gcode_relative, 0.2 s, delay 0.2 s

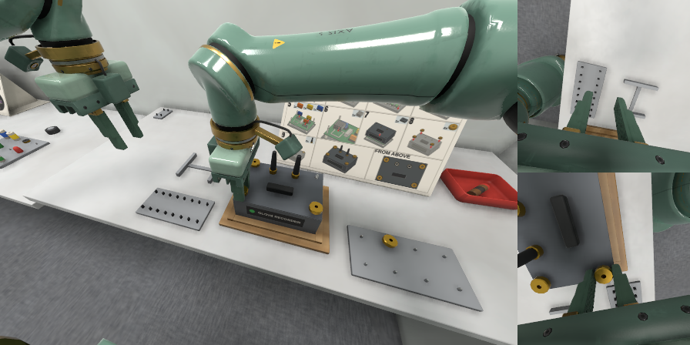R 444 116 914, 0 1 -100, -100 -3 0, 25. L 449 352 992, 0 0 -100, 100 0 0, 32. Base. Camera 236 22 1184, 68 19 -70, 27 -96 0

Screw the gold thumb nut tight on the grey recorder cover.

T1 G91 G1 X0.0 Y0.0 Z0.0 A0.0 B0.0 C-0.2 S38.8
